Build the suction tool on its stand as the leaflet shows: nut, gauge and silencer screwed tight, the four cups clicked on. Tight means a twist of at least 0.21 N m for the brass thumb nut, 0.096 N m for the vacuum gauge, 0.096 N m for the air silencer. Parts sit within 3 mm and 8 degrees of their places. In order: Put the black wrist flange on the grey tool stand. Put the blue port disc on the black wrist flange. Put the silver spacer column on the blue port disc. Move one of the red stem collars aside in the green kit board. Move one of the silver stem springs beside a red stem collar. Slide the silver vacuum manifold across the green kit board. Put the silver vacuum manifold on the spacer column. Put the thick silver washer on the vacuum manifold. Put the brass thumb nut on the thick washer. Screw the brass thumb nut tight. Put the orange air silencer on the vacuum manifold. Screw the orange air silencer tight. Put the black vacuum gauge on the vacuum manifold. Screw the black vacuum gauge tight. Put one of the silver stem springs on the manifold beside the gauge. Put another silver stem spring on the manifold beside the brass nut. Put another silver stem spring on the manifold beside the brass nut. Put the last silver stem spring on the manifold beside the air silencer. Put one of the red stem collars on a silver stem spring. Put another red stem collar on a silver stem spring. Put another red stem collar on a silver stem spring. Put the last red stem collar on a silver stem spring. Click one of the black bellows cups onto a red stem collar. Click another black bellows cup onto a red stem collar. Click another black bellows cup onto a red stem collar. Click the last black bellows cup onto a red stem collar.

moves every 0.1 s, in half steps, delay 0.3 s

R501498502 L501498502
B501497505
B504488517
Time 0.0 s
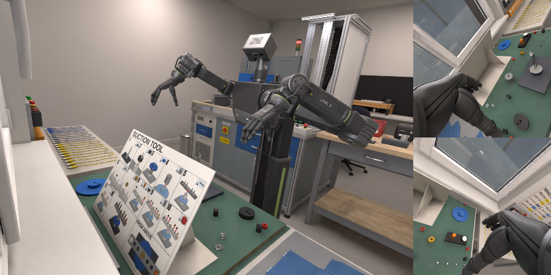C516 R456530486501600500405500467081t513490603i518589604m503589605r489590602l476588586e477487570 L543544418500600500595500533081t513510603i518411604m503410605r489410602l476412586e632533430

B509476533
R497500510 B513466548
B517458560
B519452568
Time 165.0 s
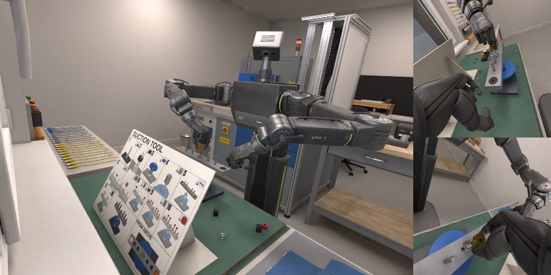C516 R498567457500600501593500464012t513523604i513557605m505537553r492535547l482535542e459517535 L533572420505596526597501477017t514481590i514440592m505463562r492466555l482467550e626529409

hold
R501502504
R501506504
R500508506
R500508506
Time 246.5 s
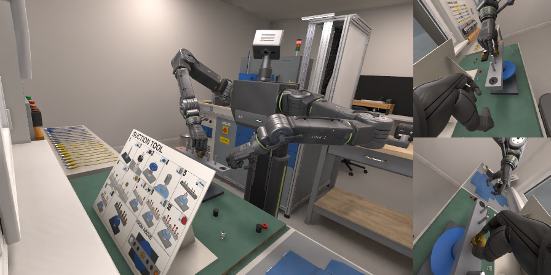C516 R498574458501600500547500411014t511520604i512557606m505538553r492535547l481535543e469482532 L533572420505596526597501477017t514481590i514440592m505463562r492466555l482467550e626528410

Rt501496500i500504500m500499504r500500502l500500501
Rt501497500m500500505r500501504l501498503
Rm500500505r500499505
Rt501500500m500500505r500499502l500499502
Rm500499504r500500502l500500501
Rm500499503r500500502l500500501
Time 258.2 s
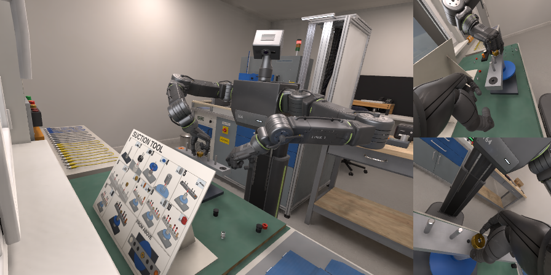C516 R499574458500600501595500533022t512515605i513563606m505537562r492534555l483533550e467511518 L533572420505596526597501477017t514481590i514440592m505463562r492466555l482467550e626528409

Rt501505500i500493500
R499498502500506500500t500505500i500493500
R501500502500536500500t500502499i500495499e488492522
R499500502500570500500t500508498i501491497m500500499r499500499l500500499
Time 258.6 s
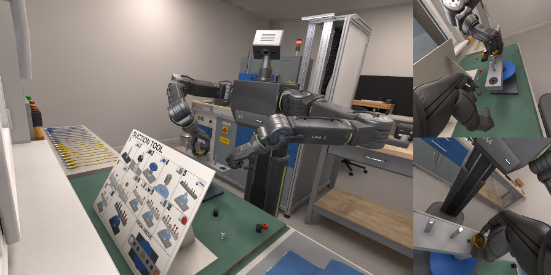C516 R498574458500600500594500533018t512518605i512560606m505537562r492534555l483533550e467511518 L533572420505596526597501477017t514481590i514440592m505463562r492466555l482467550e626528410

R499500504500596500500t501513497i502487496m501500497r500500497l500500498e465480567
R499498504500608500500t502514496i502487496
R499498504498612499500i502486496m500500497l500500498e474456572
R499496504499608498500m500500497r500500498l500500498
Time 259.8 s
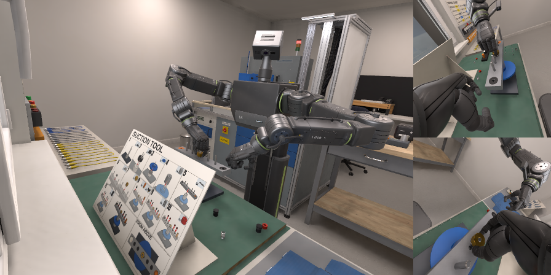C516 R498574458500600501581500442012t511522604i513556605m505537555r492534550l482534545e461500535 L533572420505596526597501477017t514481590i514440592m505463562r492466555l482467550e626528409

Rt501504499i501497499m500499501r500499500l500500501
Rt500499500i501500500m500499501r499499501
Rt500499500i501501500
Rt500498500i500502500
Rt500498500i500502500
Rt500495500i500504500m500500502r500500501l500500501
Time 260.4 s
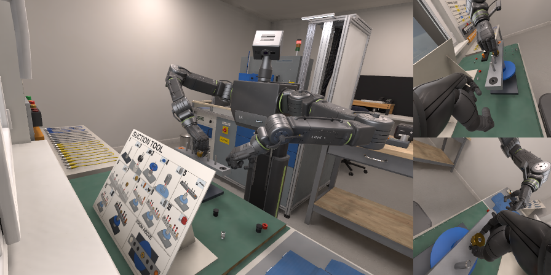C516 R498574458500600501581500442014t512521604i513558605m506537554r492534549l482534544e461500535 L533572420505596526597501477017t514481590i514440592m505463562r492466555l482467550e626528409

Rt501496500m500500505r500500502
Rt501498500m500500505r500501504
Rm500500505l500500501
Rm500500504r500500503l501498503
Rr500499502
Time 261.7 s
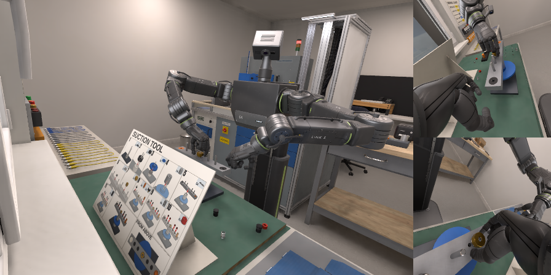C516 R498574458500600501597501476021t512516604i513562606m505536562r491534555l482532549e461507531 L533572420505596526597501477017t514481590i514440592m505463562r492466555l482467550e626528409

R501498504500456500500
hold
hold
hold
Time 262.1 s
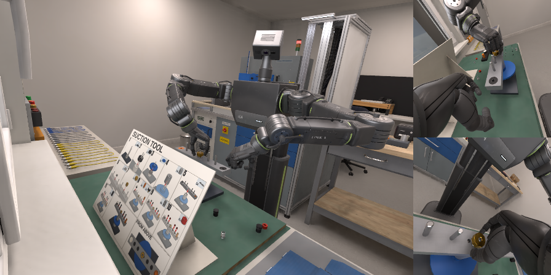C516 R498574458500600501597500526021t512516604i513562606m505536562r491534555l482532550e466511520 L533572420505596526597501477017t514481590i514440592m505463562r492466555l482467550e626528410

R501500502
Rt500505500i499495500
R503502503
Rt500505500i500494500
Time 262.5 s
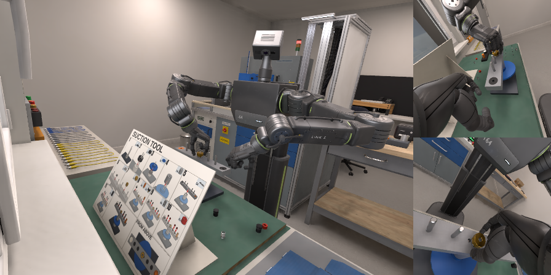C516 R498574458500600500594500533021t512516604i513562606m505536562r491534555l482532550e467511518 L533572420505596526597501477017t514481590i514440592m505463562r492466555l482467550e626528409

R503500505t500504500i500499500
R503500505500518500500i501494499
R501500504500548500500t501511498i501487497m500500498r500500498l500501499e481492532
R501500504500576500500t502518495i503481494m500500497l501500498
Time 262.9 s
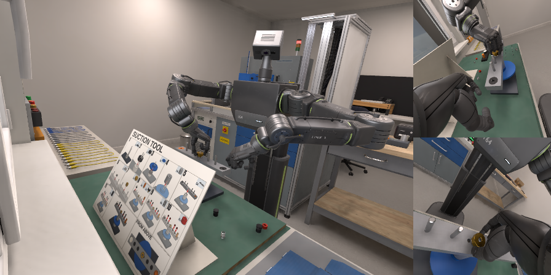C516 R498574458499600501594500533015t512520605i512558606m506536562r491534555l482532550e467511518 L533572420505596526597501477017t514481590i514440592m505463562r492466555l482467550e626528409

R501498504500592500500t503522493i503480493r500500497e468478564
R501498504498598499500t505523492i504480492m500500497l501500498
R501498502498600499500r500500498l500500498e479458561
R501498502499602498500m500500497r500500498l500500498e485458556
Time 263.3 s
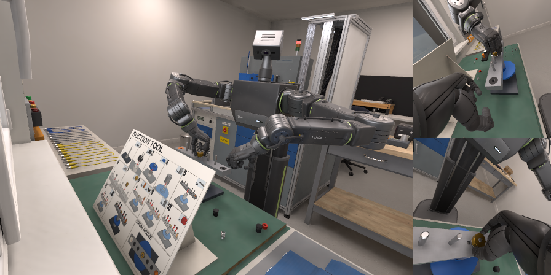C516 R498574458499600501600501507012t511521605i513555605m506537560r491534554l482533548e465509522 L533572420505596526597501477017t514481590i514440592m505463562r492466555l482467550e626528409

R501498502499602498500t507522493r500500498l500500498
R501498504498602499500
R503498503498600499500t509522493i500481493m500500498r500500498l500501498
R503498503498582499500
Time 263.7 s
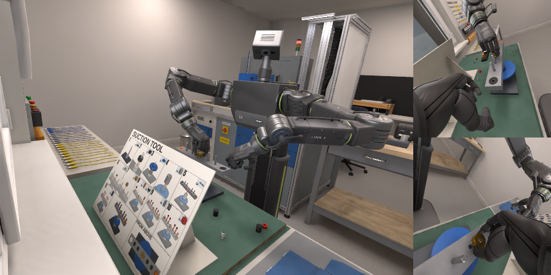C516 R498574458499600501588501452011t509522604i516555605m506537557r492534551l482533546e461504532 L533572420505596526597501477017t514481590i514440592m505463562r492466555l482467550e626528409

R503496503498552499500
Rt510522492m500501498r500501498l500501499
R501498504
hold
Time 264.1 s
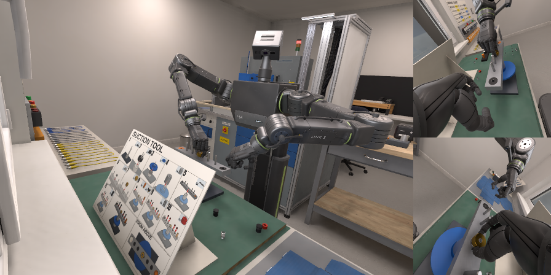C516 R498574458500600501552501415011t509522604i515555605m506537555r492534549l482534544e466488534 L532572420505596526597501477017t514481590i514440592m505463562r492466555l482467550e626528409

hold
R503498503t507517495i501485495r500501500
Rt502506499i500495499
Rt499499500i500501500r500499500
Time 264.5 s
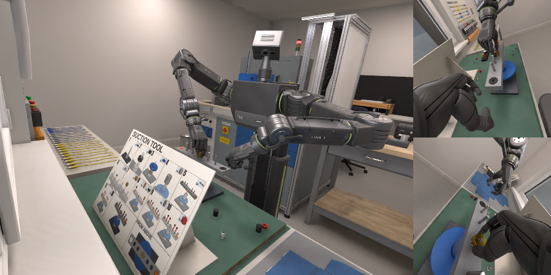C516 R498574458500600501547500412012t512522604i515555605m506538553r492534548l482534543e469482532 L532572420505596526597501477017t514481590i514440592m505463562r492466555l482467550e626528409

Rt499499500r500499500
Rt500498500i500502500
Rt501498500i501502500
Rt501495500i500504500m500500502r500500501l500500501
Rt501497500i499504500m500499505l501498502
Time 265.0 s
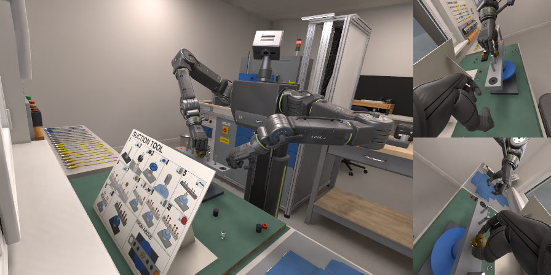C516 R498574458500600501547501412016t511519604i514557605m506538553r492534548l482534543e469482532 L533572420505596526597501477017t514481590i514440592m505463562r492466555l482467550e626528410

Ri498503500m500500505r500501504l500499504
Rm500500505r500500504
Ri499501500m500500505l500500502
Rl500500501
R501498502500494500500r500500502l500500501
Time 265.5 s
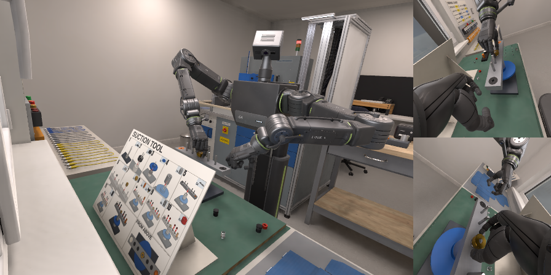C516 R498574458500600501547501412021t512516604i514561605m506537557r492534549l482533545e469482532 L533572420505596526597501477017t514481590i514440592m505463562r492466555l482467550e626528409

R504500501500460500500l500500501e448584529
R501498502500420500500l500500501e431638533
R496498505501388498500r500500502l500500501
R492498506499372498500l500500501e472634480
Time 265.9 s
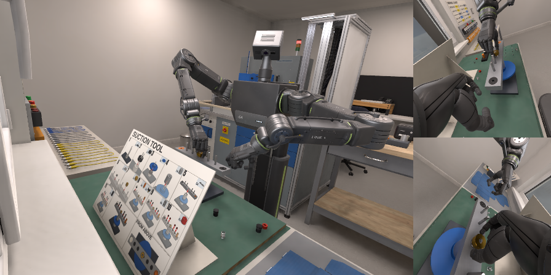C516 R498574458500600501547501412021t512516604i513562605m506537562r492534553l482533548e469482532 L533572420505596526597501477017t514481590i514440592m505463562r492466555l482467550e626528409

R496498505499368496500e505594445
R501498502499366496500l501500501
R503498503501368498500e542540408
R505498504501374498500e560490396
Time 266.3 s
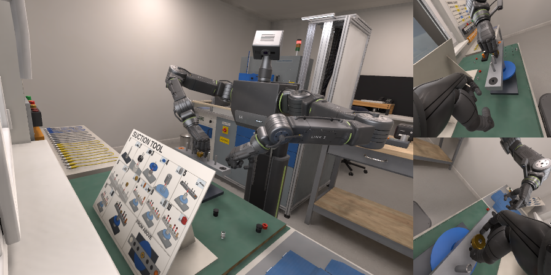C516 R498574458499600502585502447022t512515604i513562605m506537562r492534555l482533549e460504535 L532572420505596526597501477017t514481590i514440592m505463562r492466555l482467550e626528409

R503498503501408498500e556464416
R501496502500448500500
hold
hold
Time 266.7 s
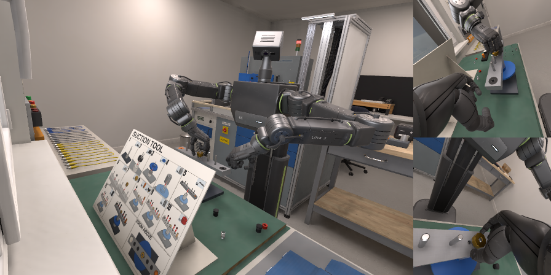C516 R498574458500600500598500518022t512515604i513562605m506537562r492534556l482533550e465511522 L533572420505596526597501477017t514481590i514440592m505463562r492466555l482467550e626528409

hold
hold
Rt501505500i500495500
Rt501511500
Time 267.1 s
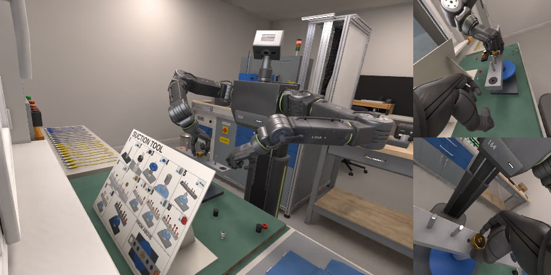C516 R499574458500600500592500540022t512515604i513562605m506537562r492534556l482533550e470507516 L533572420505596526597501477017t514481590i514440592m505463562r492466555l482467550e626528409

Rt500510500i500495500
R499498504500502500500t500499500i500495500
R501498504500520500500t500501500i500498500
R501498502500542500500t501513496i502488496m500500499r500500499l500500499
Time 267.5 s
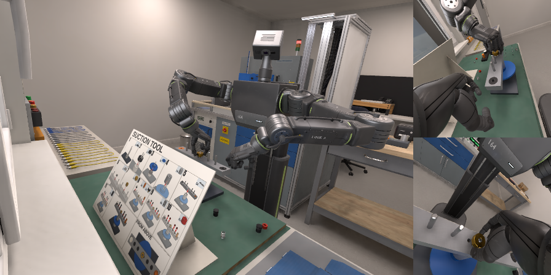C516 R499574458500600501592500540016t513519604i513559605m506537562r492534556l482533550e470506515 L533572420505596526597501477017t514481590i514440592m505463562r492466555l482467550e626528409

R501498502500558500500t502524493i503480493m500500497r500500497l500500498e477490537
R499498504500564500500t502516495i502487496
R499498504500566500500m500500497l500500498e469506552
R501498502498566499500t504515496m500500497r500500498l501500498e466520555
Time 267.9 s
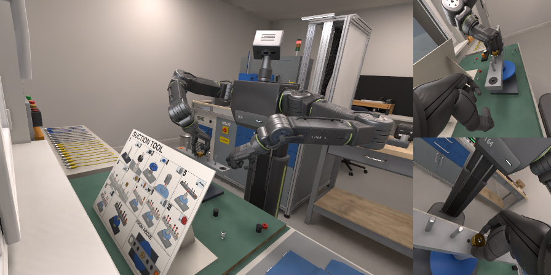C516 R499574458499600501595500532014t513520605i513556605m506537562r492534555l482533550e469506517 L533572420505596526597501477017t514481590i514440592m505463562r492466555l482467550e626528410

R501498502498568499500t506516496i501486496r500500498
R501498502499564498500t506515496i500488496m500500497r500500498l500500498
R501498502499546498500r500500498l500500498
Rt507516496i501487496m500500498r500500498
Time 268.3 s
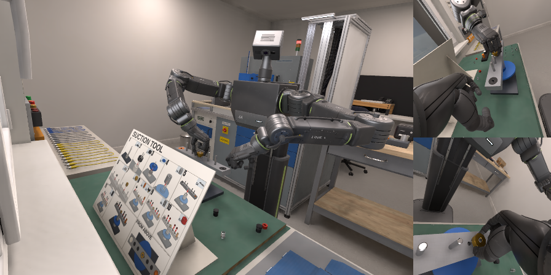C516 R498574458499600501600501495012t510522604i514556605m506537558r492534552l482533547e464506525 L533572420505596526597501477017t514481590i514440592m505463562r492466555l482467550e626528409

Rt507520494i502484495m500500498r500500498l500501498
Rt508523492i503481493r500501498
Rt508526491i503479492m500501498
Rt508529489i503476490l500501499
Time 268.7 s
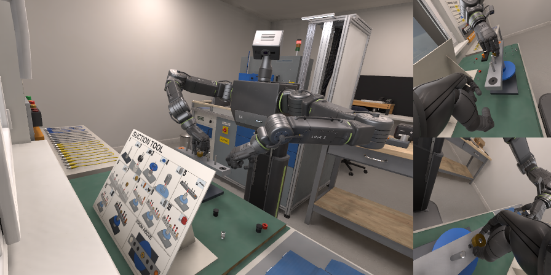C516 R498574458500600501595500468012t510522604i513555605m506537555r492534550l482533545e461506531 L533572420505596526597501477017t514481590i514440592m505463562r492466555l482467550e626528409

R501498502500508500500t509531487i504474488r499501499
R501498502500522500500
R501498504500534500500i500473487e498478514
R501498504500540500500i504474488r500501499
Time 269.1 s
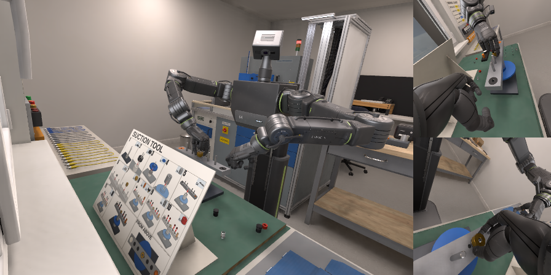C516 R498574458501600500594500466011t511522604i517555605m506538553r492535548l482535543e461506532 L533572420505596526597501477017t514481590i514440592m505463562r492466555l482467550e626528409

R499496502500534500500e498482514
R499496502500522500500
hold
Rt510531486i505475489
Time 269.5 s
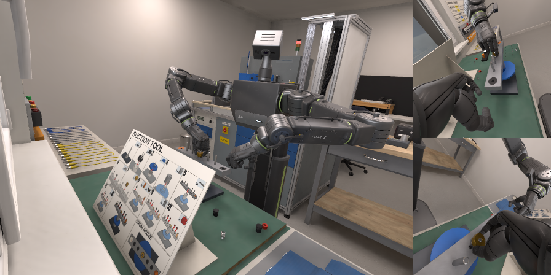C516 R498574458500600501587500451012t510522604i513555605m506538553r491536547l482535543e461503534 L533572420505596526597501477017t514481590i514440592m505463562r492466555l482467550e626528410

hold
hold
hold
hold
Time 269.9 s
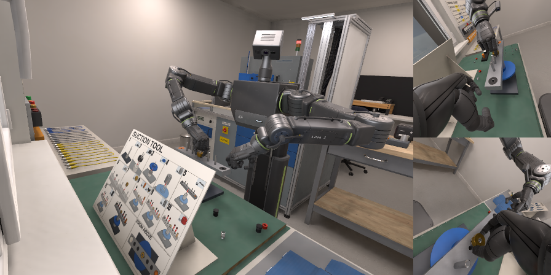C516 R498574458501600501584500445012t511522604i513555605m506538553r492536547l482535543e460502535 L533572420505596526597501477017t514481590i514440592m505463562r492466555l482467550e626528409

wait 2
R501496502500516500500
R501494502500530500500
R501494504500540500500
R501494504500540500500
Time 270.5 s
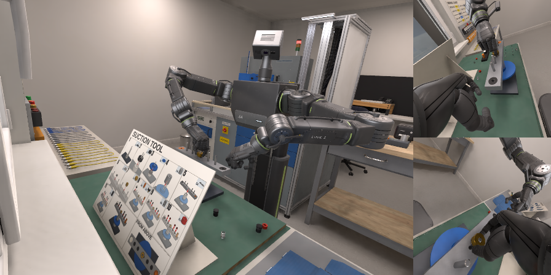C516 R498574458501600501584500445011t512523604i513555605m506538553r492536547l482535543e460502535 L533572420505596526597501477017t514481590i514440592m505463562r492466555l482467550e626528410

R501494504500530500500
hold
hold
R499496502
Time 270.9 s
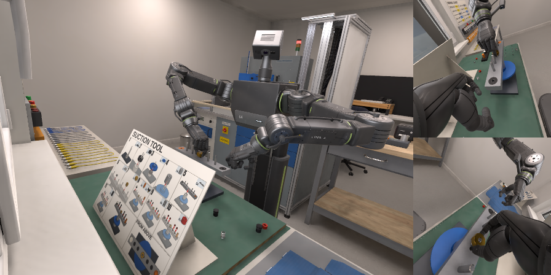C516 R498574458501600501571500429011t511523604i512556605m506538553r492536547l482535543e461497536 L533572420505596526597501477017t514481590i514440592m505463562r492466555l482467550e626528410

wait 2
R501496502499516502500t511530487i505474489
R501496502499530502500
R501496502499530502500
hold
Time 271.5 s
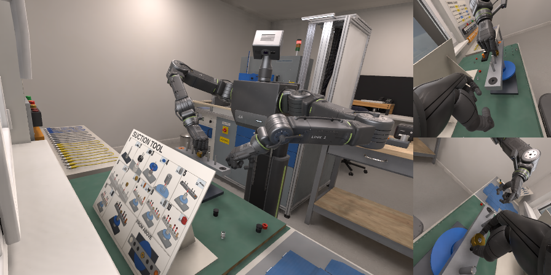C516 R498574458501600501568500426011t511523604i512556605m506538553r492536547l482535543e462495536 L533572420505596526597501477017t514481590i514440592m505463562r492466555l482467550e626528410

hold
hold
hold
R501496502500514500500
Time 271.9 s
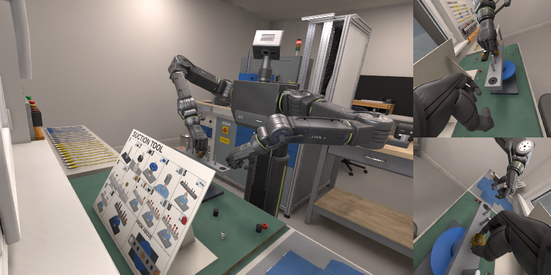C516 R498574458500600501557501418012t512523604i513556605m506538553r492536547l482535543e464489535 L533572420505596526597501477017t514481590i514440592m505463562r492466555l482467550e626528409

R501496502500524500500
R501496502498524499500
hold
R499496502500508500500
R499496502t512531486
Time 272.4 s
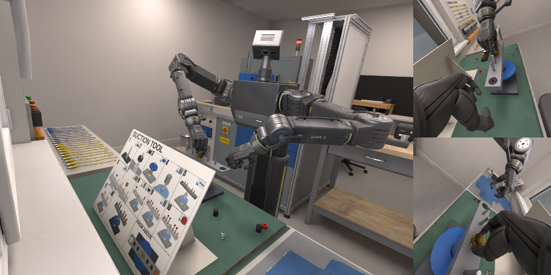C516 R498574458500600501554501416012t511523604i513555605m506538553r492536547l482535543e466486534 L532572420505596526597501477017t514481590i514440592m505463562r492466555l482467550e626528410

hold
hold
Rt507516495i502486496
Rt499500500i500499500
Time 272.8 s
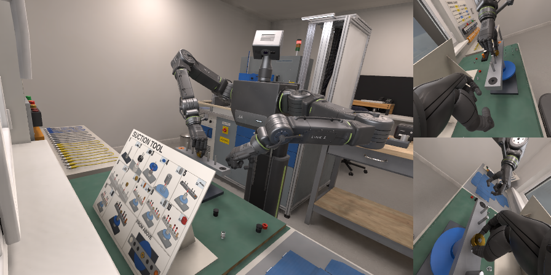C516 R498574458501600501547500412012t511523604i513556605m506538553r492536547l482535543e469483532 L533572420505596526597501477017t514481590i514440592m505463562r492466555l482467550e626528409

Rt500499500i500501500
Rt500499500i499502500
Rt501499500i500502500
Rt501498500i500502500
Rt502494500i500505500m500499504r500499503l500499503
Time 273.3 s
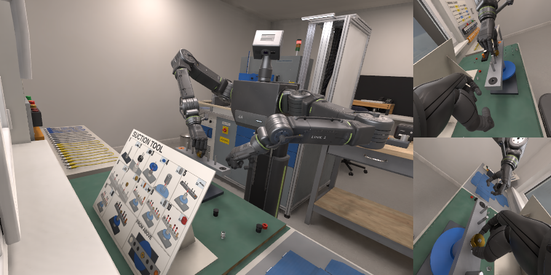C516 R498574458501600501547500412015t510520604i513557605m506538553r492536547l482535543e469482532 L533572420505596526597501477017t514481590i514440592m505463562r492466555l482467550e626528410

Rt502495500m500498506
Rt502498500i500502500m500499507r500498506l500498505
Rt501500500m500500505r500500503l500499503
Rm500500504r500500503l500500503
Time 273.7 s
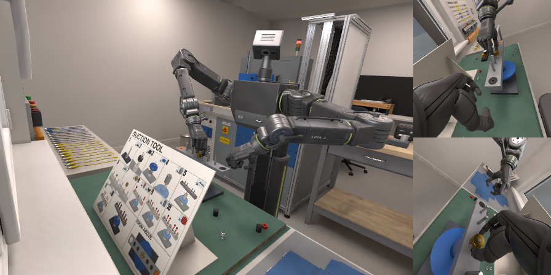C516 R498574458500600501547501412020t511517604i513561605m506537554r492535548l482534544e469482532 L533572420505596526597501477017t514481590i514440592m505463562r492466555l482467550e626528409

Rr500500502l501500501
Rl501500501
Rl500500501
Rr500500501l500500501
Rl500500501
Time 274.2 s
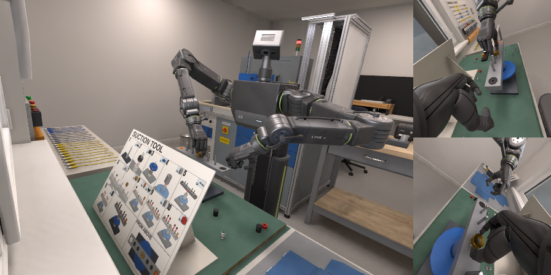C516 R498574458500600501547501412021t512515604i513562605m506536561r492535553l482533548e469482532 L533572420505596526597501477017t514481590i514440592m505463562r492466555l482467550e626528409

hold
Rr500499501
R501500504
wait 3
R504500501500458500500e448588529
R501500502500416500500e431644533
R495500505500384500500
R490498508499372498500t500501500e474630480
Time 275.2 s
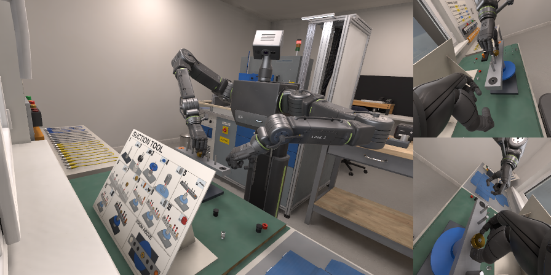C516 R498574458500600501547501412021t512515604i513562605m506536562r492534555l482533550e469482532 L533572420505596526597501477017t514481590i514440592m505463562r492466555l482467550e626528409

R496498505499368496500e505592445
R503498503499372496500
R506496502499406498500
hold
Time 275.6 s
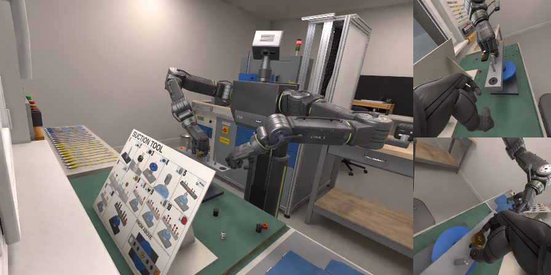C516 R497574458499600501589502455021t513516604i513562605m506536562r492533555l482533550e460504535 L532572420505596526597501477017t514481590i514440592m505463562r492466555l482467550e626528409

hold
hold
hold
hold
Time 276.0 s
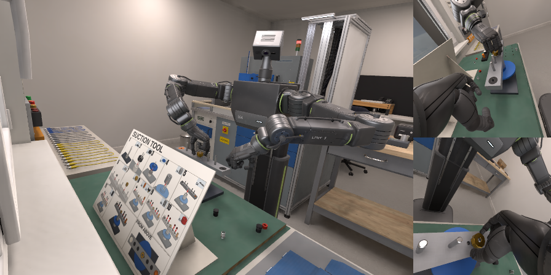C516 R498574458500600500600500503020t513516604i513562605m506536562r492533555l482533550e463512526 L533572420505596526597501477017t514481590i514440592m505463562r492466555l482467550e626528409

R501500502t500505500i500495500
hold
Rt500505500i500495500
R501500504t500504500i500495500
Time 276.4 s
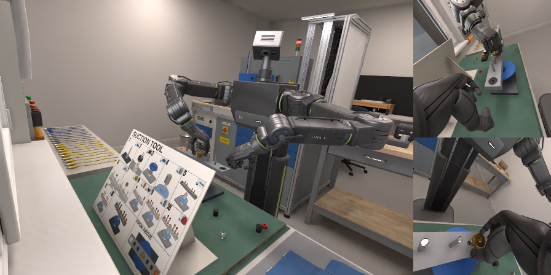C516 R498574458500600500600500504020t513516604i513562605m506536562r492533555l482533550e463512525 L533572420505596526597501477017t514481590i514440592m505463562r492466555l482467550e626528409

Rt500505499i500494499
R501500502t501517495i502483495m500500498r500500498l500500499
Rt503527490i504474489m500500497l501500498
Rt503530488i505471487r500500497
Rt503530487i505470486m500500497l501500498
Ri502471487m500500497r500500498l500500498
